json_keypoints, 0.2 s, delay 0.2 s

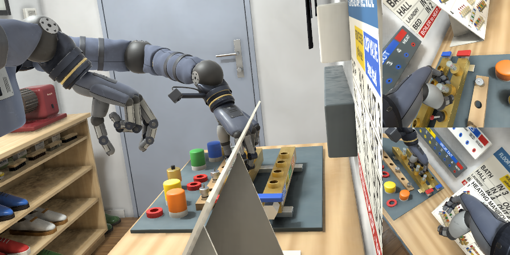R 458 -221 214, 0 1 -100, 98 20 0, 40, tips 15 19 124, 24 74 125, 7 74 125, -10 40 66, -22 39 59. L 627 26 81, -1 1 -100, -60 80 1, 25, tips 16 -27 124, 24 -67 125, 6 -67 125, -10 -42 56, -22 -41 51. Base. Camera 688 -990 399, -15 97 -21, 98 12 -14
{"right": {"points": [457.5, -221.4, 334.1, 428.3, -226.7, 213.9, 487.4, -214.4, 214.2], "thumb": [15.1, 19.0, 124.2], "index": [23.7, 74.4, 124.9], "middle": [6.5, 74.4, 124.7], "ring": [-10.2, 40.5, 65.9], "little": [-21.8, 39.0, 59.4]}, "left": {"points": [627.5, 24.5, 200.8, 613.3, 43.6, 81.0, 640.3, 7.6, 80.5], "thumb": [15.8, -27.1, 124.0], "index": [23.8, -67.4, 125.2], "middle": [5.8, -66.8, 124.6], "ring": [-10.2, -41.5, 56.5], "little": [-21.5, -40.7, 51.2]}, "base": [0.0, 0.0, 0.000]}

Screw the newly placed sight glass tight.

{"right": {"points": [457.9, -221.1, 333.9, 428.6, -226.5, 213.8, 487.7, -214.2, 214.0], "thumb": [15.3, 19.1, 124.2], "index": [23.7, 74.6, 124.9], "middle": [6.6, 74.2, 124.4], "ring": [-10.3, 40.8, 65.9], "little": [-21.5, 38.9, 59.4]}, "left": {"points": [629.0, 24.3, 201.5, 628.1, 39.7, 81.5, 629.5, 9.4, 81.5], "thumb": [15.8, -40.3, 120.7], "index": [22.6, -62.7, 124.1], "middle": [5.9, -62.9, 123.0], "ring": [-10.0, -43.4, 55.6], "little": [-21.0, -40.7, 51.2]}, "base": [0.1, 0.0, 0.000]}
